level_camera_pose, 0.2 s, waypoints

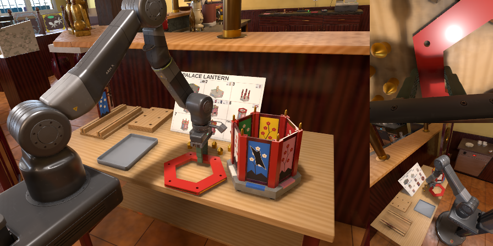R 32 584 884, 0 100 0, -43 0 -90, 43. Base. Camera 610, -3 44 90, 100 7 0
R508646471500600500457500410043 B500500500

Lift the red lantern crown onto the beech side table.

R508649471500600500456500410066
